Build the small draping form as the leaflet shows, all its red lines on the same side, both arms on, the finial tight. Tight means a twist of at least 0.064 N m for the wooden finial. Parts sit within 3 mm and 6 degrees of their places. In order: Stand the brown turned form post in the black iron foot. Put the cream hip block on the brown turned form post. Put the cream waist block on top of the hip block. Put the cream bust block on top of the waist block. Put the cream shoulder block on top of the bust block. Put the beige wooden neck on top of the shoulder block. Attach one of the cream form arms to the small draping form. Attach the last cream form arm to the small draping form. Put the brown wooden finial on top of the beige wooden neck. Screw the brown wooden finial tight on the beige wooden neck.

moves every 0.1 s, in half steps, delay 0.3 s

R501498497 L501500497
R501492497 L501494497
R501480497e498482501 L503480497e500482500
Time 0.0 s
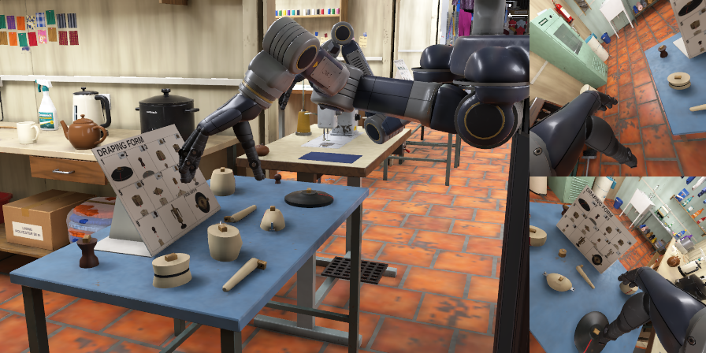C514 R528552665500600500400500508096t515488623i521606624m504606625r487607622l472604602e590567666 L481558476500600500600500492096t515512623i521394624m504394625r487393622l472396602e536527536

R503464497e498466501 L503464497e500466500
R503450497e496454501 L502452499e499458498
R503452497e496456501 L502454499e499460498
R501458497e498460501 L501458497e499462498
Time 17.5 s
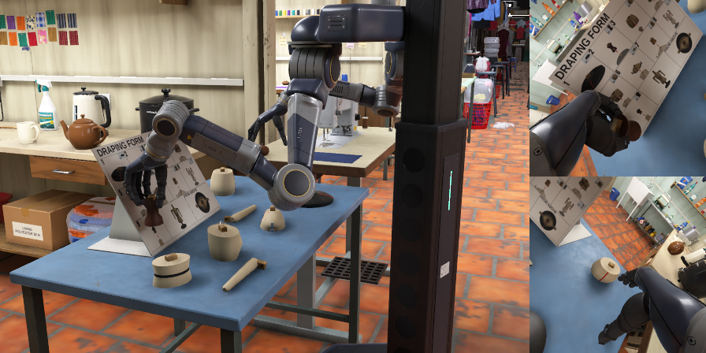C514 R503590724500600500400500508096t515488623i521606624m504606625r487607622l472604602e605556726 L434596578499600500569501428037t515481624i521429626m504428626r488435622l473433609e515588554

L559502594
L557502595500502500500
L557502595500504500500
L555504595
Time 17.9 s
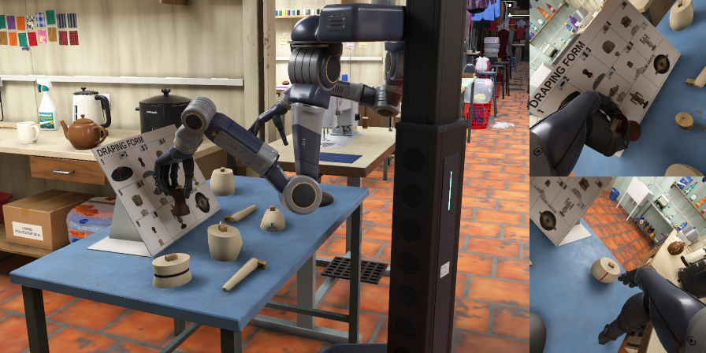C514 R503590724500600500400500508096t515488623i521606624m504606625r487607622l472604602e605556726 L448597598500600500567500426037t515481624i521429626m504428626r488435622l473433609e523594573

L551504597502502499500
L553502596502504499500
L557502593t501482496
L561504587
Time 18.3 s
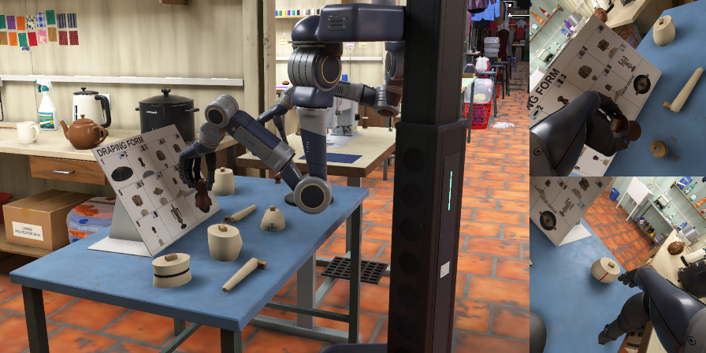C514 R503590724500600500400500508096t515488623i521606624m504606625r487607622l472604602e605556726 L460598619500600500566500425037t515481624i521429626m504428626r488435622l473433609e531595581

L566504583500502500500t501481496
L570502582500504500500
L572502581
L575500578502502499500e432500479
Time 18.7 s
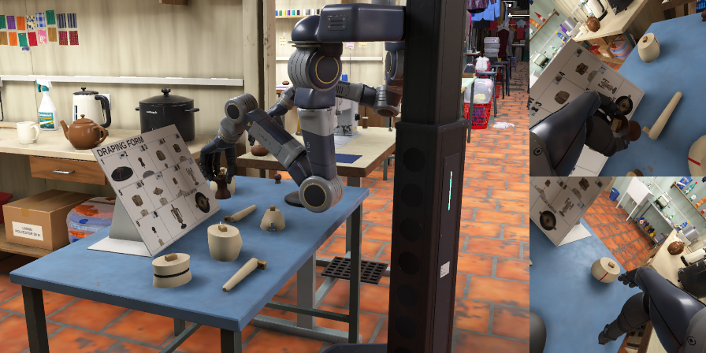C514 R503590724500600500400500508096t515488623i521606624m504606625r487607622l472604602e605556726 L472599639500600500565500424037t515481624i521429626m504428626r488435622l473433609e535595582

L578500575502502499500e396494484
L581502570502502499500e384488507
L584502569502504499500e397482539
L588500567e420478563
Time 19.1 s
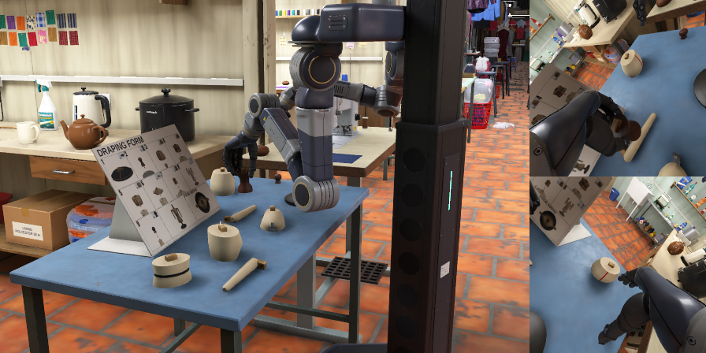C514 R503590724500600500400500508096t515488623i521606624m504606625r487607622l472604602e605556726 L488599657500600500563500422037t515480624i521429626m504428626r488435622l473433609e521595579

L591500564502502499500e443476580
L594504559502502499500e464478586
L596508554e483478588
L595510550501504497500
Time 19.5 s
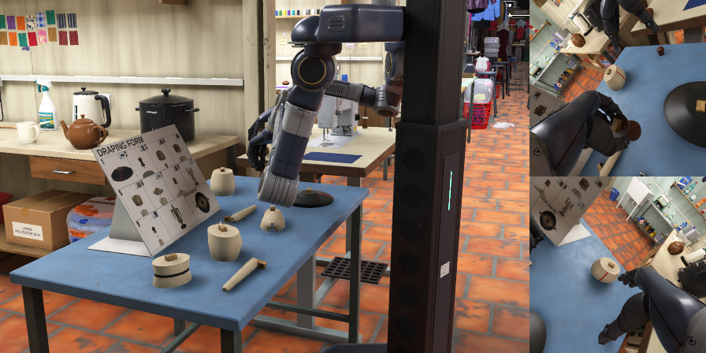C514 R503590724500600500400500508096t515488623i521606624m504606625r487607622l472604602e605556726 L507600673499600500562500421037t515480624i521429626m504428626r488435622l473433609e503590591

L589512546
L569514536
L546518525500502500500
L523514513t501482496
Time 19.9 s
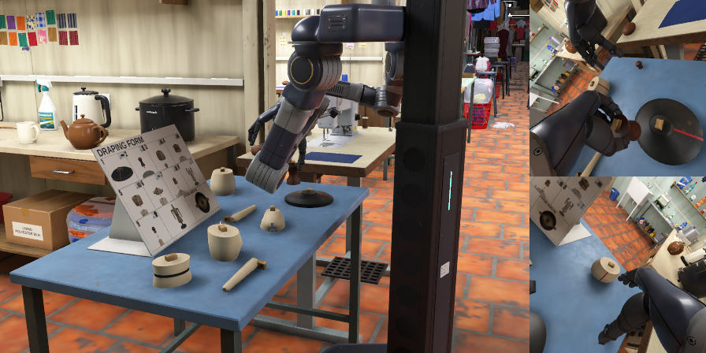C514 R503590724500600500400500508096t515488623i521606624m504606625r487607622l472604602e605556726 L527602685500600500560500420037t515480624i521429626m504428626r488435622l473433609e502586609

Lt501488498i499508498m501507498
L501500497502500499500
hold
Lt500487498
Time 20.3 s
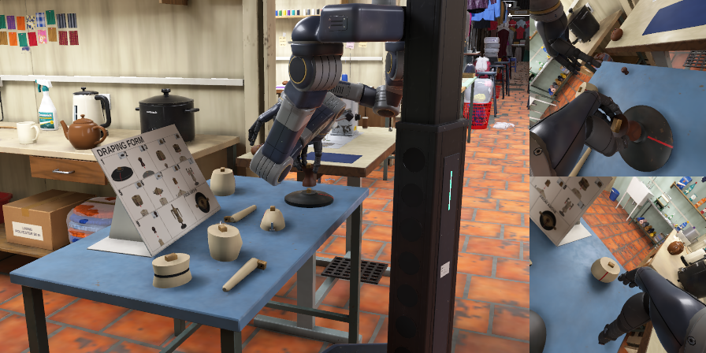C514 R503590724500600500400500508096t515488623i521606624m504606625r487607622l472604602e605556726 L536605690500600500559500420037t515481624i521429626m504428626r488435622l473433609e504585614

L499502496500502500500
L497506497498504501500
L497510497496504499500
L499510498496504499500
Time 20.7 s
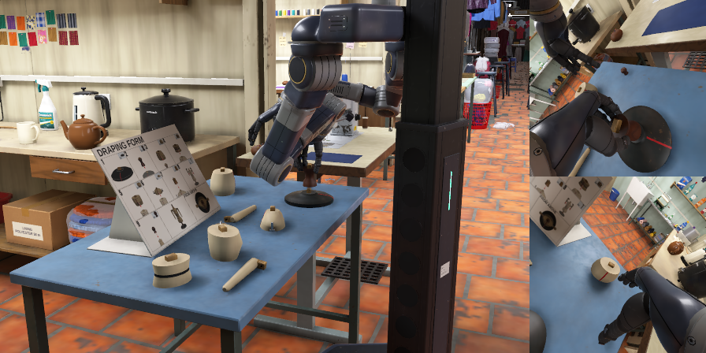C514 R503590724500600500400500508096t515488623i521606624m504606625r487607622l472604602e605556726 L536605690500600500559500419038t516481624i521429625m504428625r488435622l473433609e504585614

L499510498
L499510498
L499510496
L499510496
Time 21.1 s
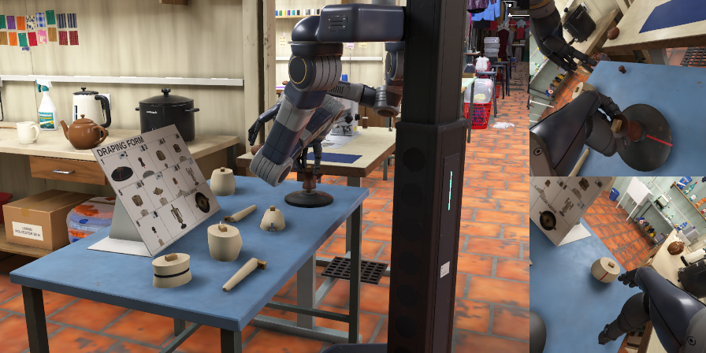C514 R503590724500600500400500508096t515488623i521606624m504606625r487607622l472604602e605556726 L535607690500600497557498418038t515481624i521429625m504428625r488435622l473433609e504585613

L499510498
L499508498
L501504497
hold
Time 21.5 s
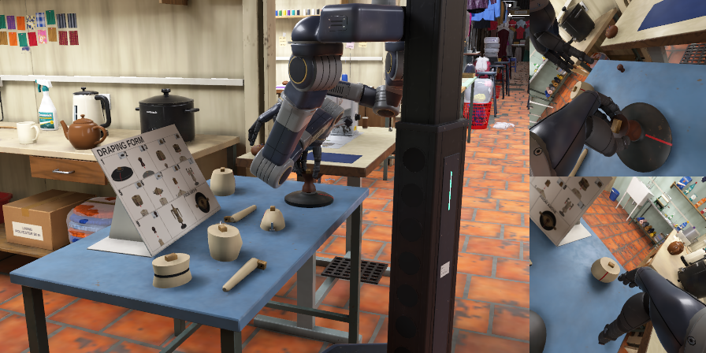C514 R503590724500600500400500508096t515488623i521606624m504606625r487607622l472604602e605556726 L535610690500600498557498418038t515482624i521429625m504428625r488435622l473433609e504586611

hold
L499500498
R497498497 Lt501489498i500506499m500505498
R482498496 Lt500496500i500502500m500502500
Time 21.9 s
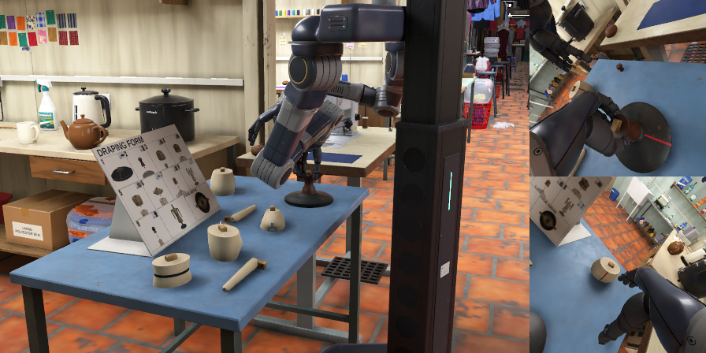C514 R503590724500600500400500508096t515488623i521606624m504606625r487607622l472604602e605556726 L535611690500600498557498418037t515481624i521429625m504429625r488435622l473433609e504586611

R462498494500498500500 Lt500501500i500499500m500499500r500499500l500499500
R435508490500496500500 Lt500502500i500498500m500498500r500498500l500498500
R413524487502494499500 Lt500503500i500497500m500497500r500496500l500496500
R403534486502494499500 L501500497t500504500i500496500m500496500r500495500l500495500
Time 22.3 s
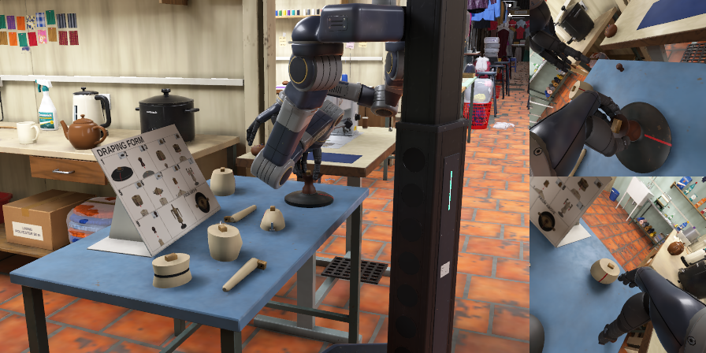C514 R499590724500600500400500508096t515488623i521606624m504606625r487607622l472604602e601555726 L535611690500600497557498418039t515483625i521429625m504428626r488435622l473433609e504586611

R399536488501496502500e408488483 L501498497t500509500i500489500m500489500r500484500l500482500
R403540488501496502500 L501482497t500506500r500484500l500484500
R415542491503496501500 L501464497e487486517
R447528494 L501472497e472476524
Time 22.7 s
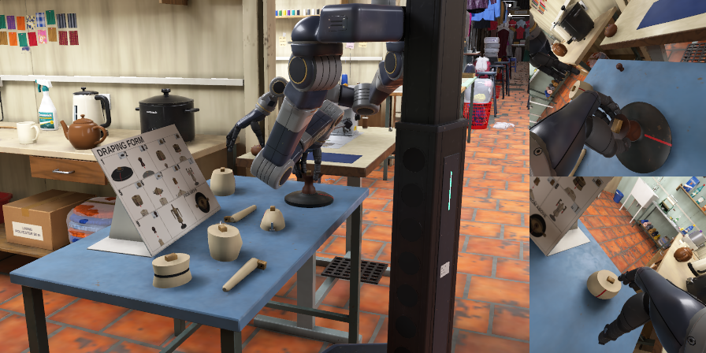C514 R479596721500600500400500504096t515488623i521606624m504606625r487607622l472604602e582553724 L535611690500600497557498418050t515488625i521423625m504422626r488427622l472425610e504586611

R480510498 L499488498i500499500e458470525
R500500500501500502500 L501498497501500502500e452464527
L502498499e450456527
R501498497 Le453452529
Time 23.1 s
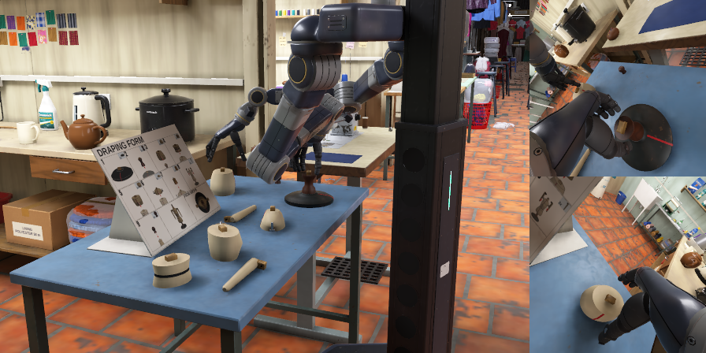C514 R466603720501600500400501502096t515488623i521606624m504606625r487607622l472604602e570552719 L535606690500600498557498418060t515491624i521416625m504416625r488415622l473414609e499582616

Lt500499500e457450529
Lt500501500i500498500m500498500r500498500l500498500e459448529
R491508497 L490490482504510499500t500510500i500489500m500490500r500490500l500491498e453460499
R477520495500498500500 L480478460510520499500t500516500i500483500m500484500r500484500l500487495e434470461
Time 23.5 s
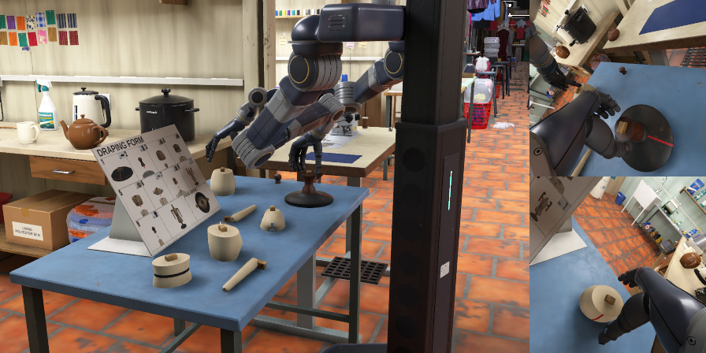C514 R467603720500600500400500501096t515488623i521606624m504606625r487607622l472604602e570552719 L535606690499600498557499418061t515491624i521416625m504415625r488415622l473414609e489572622

R479518494 L465474440517530501500e427484415
L456478426520538502500l500494497e420482375
R499498498 L453480417520542502500l500498499e418460350
R501498497 L454480412520544504500r500499500l500499500e423430334
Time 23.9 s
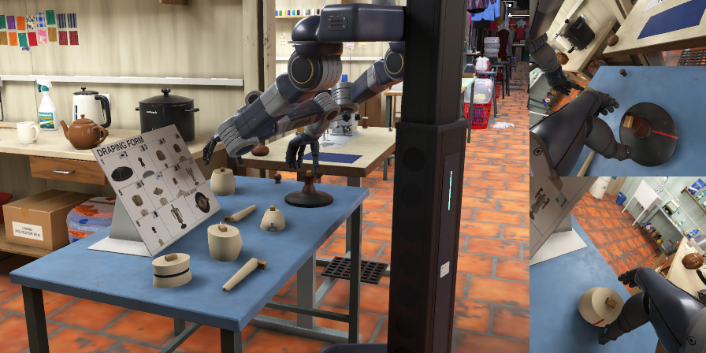C514 R463606720500600500400500500096t515488623i521606624m504606625r487607622l472604602e567552717 L531603683500600506545505411090t515506625i521400625m504401626r487401622l472402605e477566614

L451480411522546508500e438398321
L448482408520548510500e465370314
L447486406516548511500e501354316
L447488406515548512500
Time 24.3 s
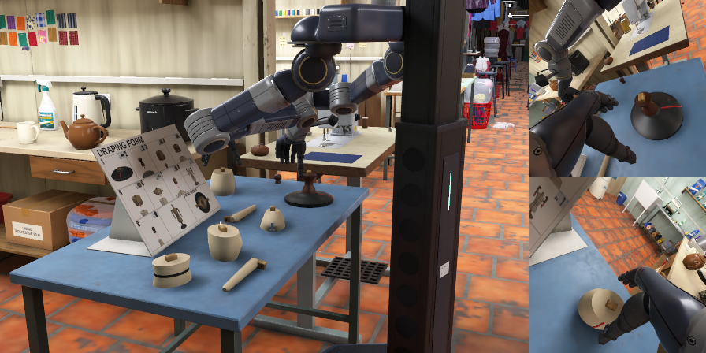C514 R463606720500600500400500501096t515488623i521606624m504606625r487607622l472604602e566552717 L520598665500598522513522403093t515507624i521398625m504399625r487398622l472399604e461552579

L447488406515550514500
L447492406514550516500
L445492407510550518500
L442492408509548520500
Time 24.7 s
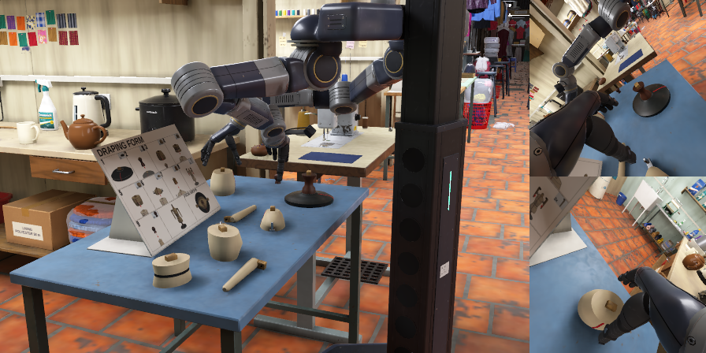C514 R463606720500600500400500501096t515488623i521606624m504606625r487607622l472604602e566552717 L509595645502594534475534409093t515507624i521398625m504399625r487398622l472399604e468522541

L439492407507550521500
L439494407505550521500
L437496407505550521500
L438498409504550524500
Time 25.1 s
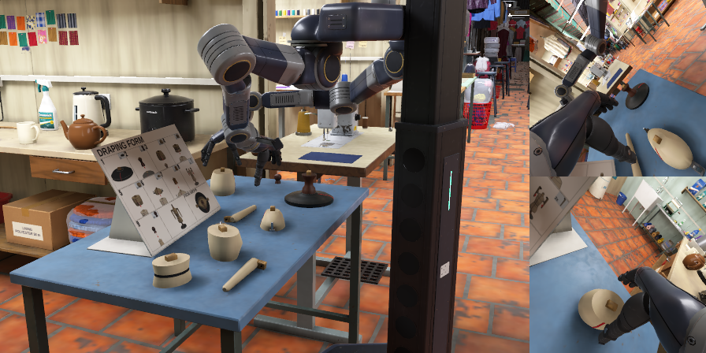C514 R463606720500600500400500501096t515488623i521606624m504606625r487607622l472604602e566552717 L498593624503591541439534428093t515507624i521398625m504399625r487398622l472399604e484508526

L438502411500550525500
L441506412498548524500
L441510412496548525500
L441512412493550523500e490502508
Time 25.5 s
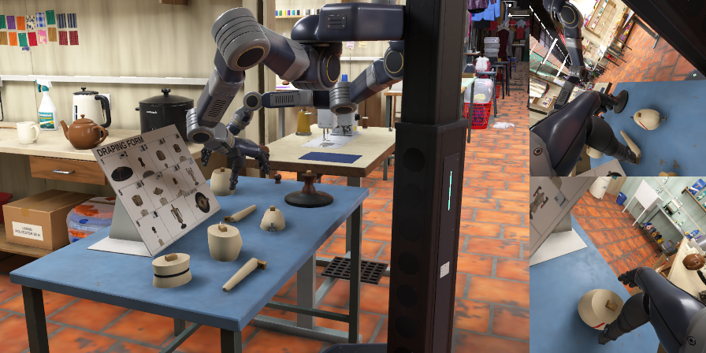C514 R463606720500600500400500501096t515488623i521606624m504606625r487607622l472604602e566552717 L486593604504591542413524457093t515507624i521398625m504399625r487398622l472399604e488502524

L441510412493550523500
L441512412491550522500
L442512414488550521500
L442514416486550522500e480500515
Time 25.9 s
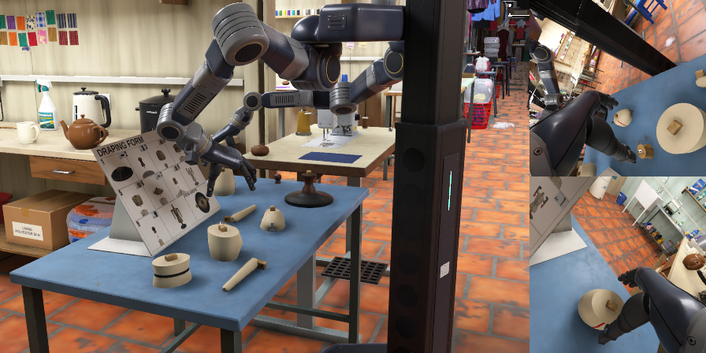C514 R463606720500600500400500501096t515488623i521606624m504606625r487607622l472604602e566552717 L474595583504592538401508492093t515507624i521398625m504399625r487398622l472399604e488501525

L440516417486550520500e485512507
L440516415483550518500e484512510
L440518415480550517500
L440522417480550515500
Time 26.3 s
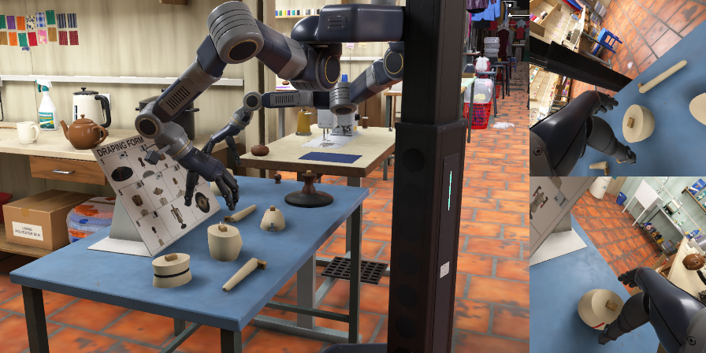C514 R463606720500600500400500501096t515488623i521606624m504606625r487607622l472604602e566552717 L462599563504596528404495529093t515507624i521398625m504399625r487398622l472399604e485501527

L442528422479550513500
L447538429478546510500e476532510
L456542443480540509500e482546502
L470542468485530507500e485548501
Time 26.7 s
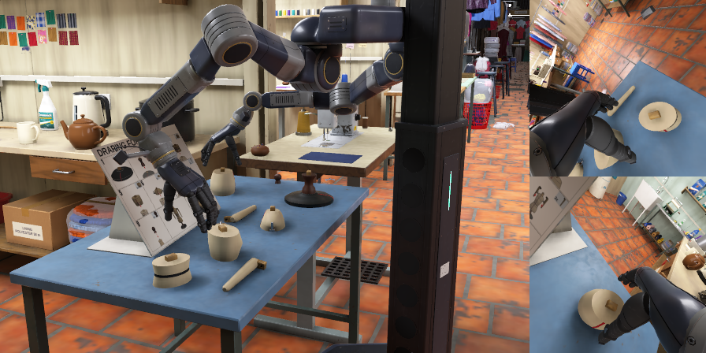C514 R463606720500600500400500501096t515488623i521606624m504606625r487607622l472604602e566552717 L451604543503599512422494562093t515507624i521398625m504399625r487398622l472399604e482502530

L482534489491520505500e488540502
Le492524503
L496504506
L499498503499500503500
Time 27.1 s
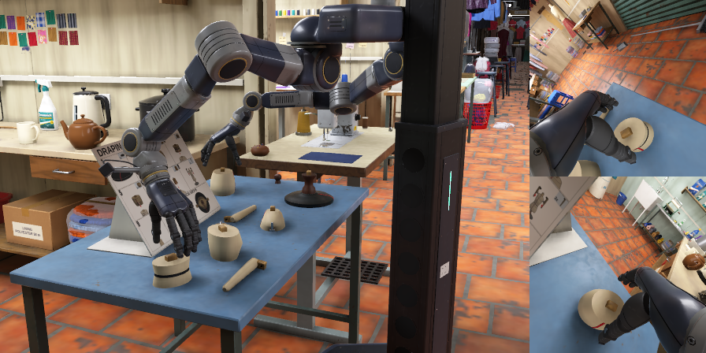C514 R463606720500600500400500501096t515488623i521606624m504606625r487607622l472604602e566552717 L445612534502600501439500579093t515507624i521398625m504399625r487398622l472399604e479511530

hold
hold
L501500502
hold
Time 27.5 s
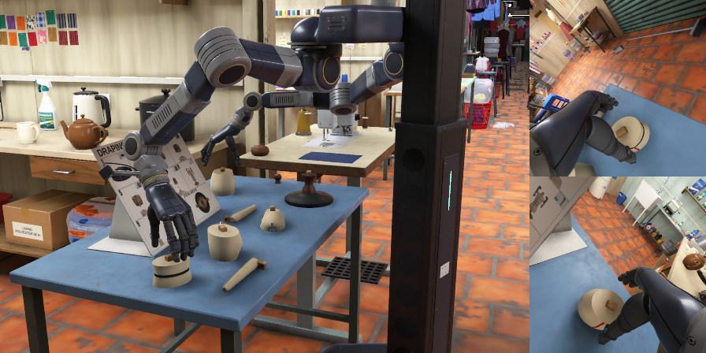C514 R463606720500600500400500501096t515488623i521606624m504606625r487607622l472604602e566553717 L444613534500600500439501579093t515507624i521398625m504399625r487398622l472399604e479511530

L501500504
hold
L503500501
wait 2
R503518503501498502500 L507514508500498500500
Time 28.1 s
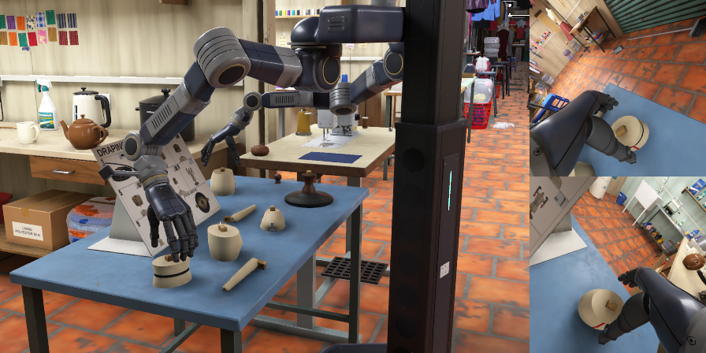C514 R463606720500600500400500501096t515488623i521606624m504606625r487607622l472604602e566553717 L444613535500600500439500579093t515507624i521398625m504399625r487398622l472399604e479512530

R502538506 L511530515501496502500
R501548504 L508534512
R503546501 L505530503
R504542499 L504528499e496530501
R504534499t500504501i500496501m500496500r500496500l500497502 L504524499500500500500t500496500i500505500m500504500r500504500l500503502e499532498
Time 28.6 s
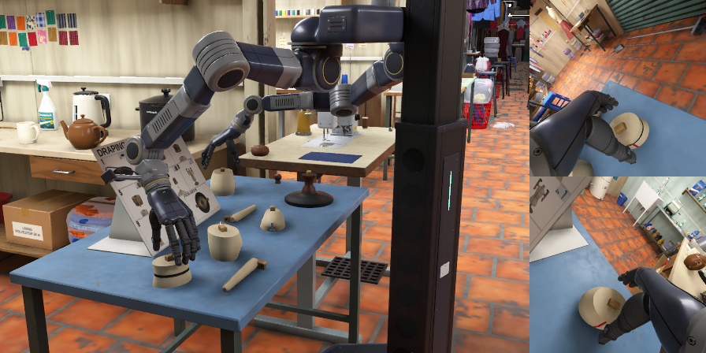C514 R462611721500600501400500500096t515488623i521606624m504606625r487607622l472604602e566555715 L445618537500600500438500578093t515507624i521398625m504399625r487398622l472399604e477515531

R503522501t500511501i500488501m500488500r500488500l500491505e495504491 L503518501t500489500i500512500m500512500r500512500l500509504e500524500
R503510501i500487501m500488500r500488500e494498496 L503508501t500489500i500512500m500512500l500509504
R504504499t500513500i500489500m500488500r500488500l501491504 L503502501t500490500i500511500m500512500r500511500l500508503
Rt500501501i500501500m500502500r500497500l501497501 Lt500490500i500511500m500512500r500512500l500511501
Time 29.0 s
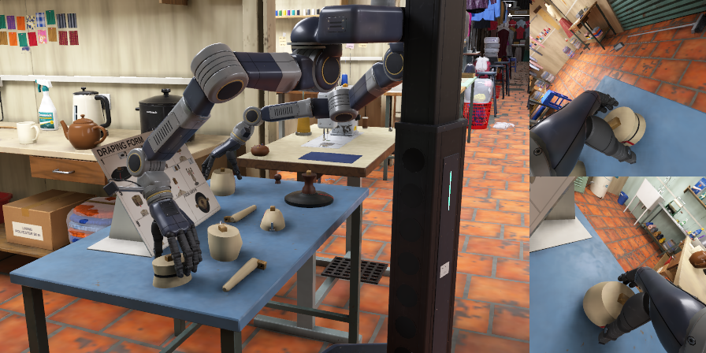C514 R462620721500600500400500500096t515490624i521603625m504604625r488604622l472603603e565558713 L445624537500600500438500578088t515505625i521402626m504402625r488401622l472401605e477521530

Rt500509502i500499501m500501500 Lt500489500i500511500m500512500r500512500l500513501
Rt501517502i500494502m500499500 L502498499t500490500i500510500m500505500r500510500l500510500
R502496499t501520501i500490501m500496500 Lt500502500i500500499m500501500
R506476498i500488501m500494500r500499500 Lt500494499i500502499m500502499
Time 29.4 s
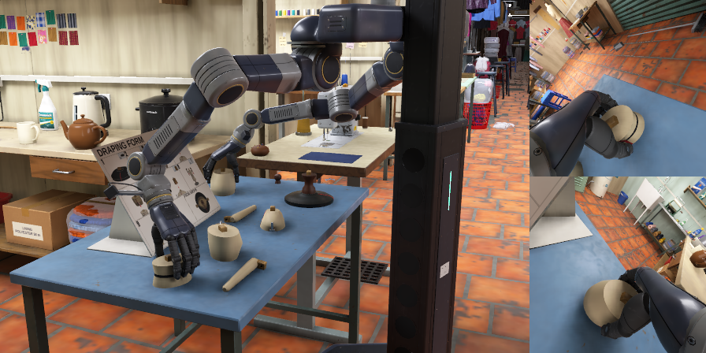C514 R463621721499600501400499500083t515498625i521595625m504596625r488592622l473593608e565558713 L445625537500600500438500578058t515491625i521418626m504418626r488417622l472416609e477521531

R516452492500502500500l500499501 Lt501486498i500506499m500504499
R541438484500504500500i499488501r500498500 Lt501479497i499510499m500506498
R566438471500506500500 Lt501481498m500506499r500501500
R582448462500506500500t501518500m500494500e575508530 Lt500480498i499513499m500509499r500504499l500503500
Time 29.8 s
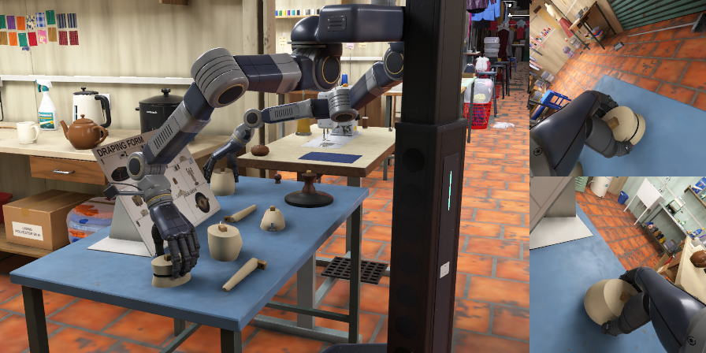C514 R463618720500600501400500500080t515501625i521595626m504596625r487593622l473594607e568557715 L445625537500600500438500578054t515489625i521420625m504420625r488424622l472422609e477521531

R587462458500506500500e577512521
R591470457497506499500r500497500e576518512 Lt500480497
R593472456497506499500e573520505 Ll500501500
R595474455499506498500e573520499
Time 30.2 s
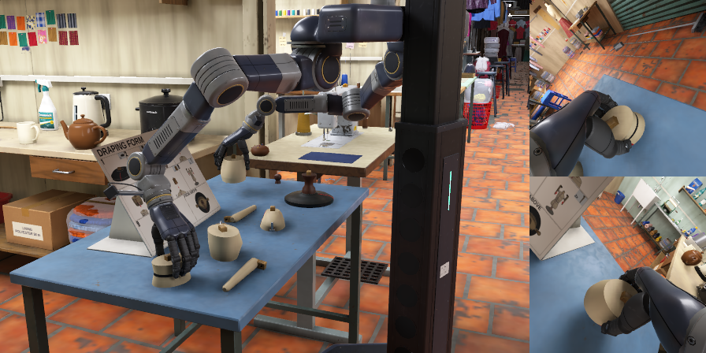C514 R477606713499600501400499504079t515501625i521595626m504596625r487592622l473593608e584559721 L445625537500600500438500578052t516488625i521421625m504420626r487425622l472424609e477521531

R595474455499506498500e571520493
R595474457499506498500e570518489
R596474459499506498500e570516487
R595474457499506498500t499518500i500488501e568514483
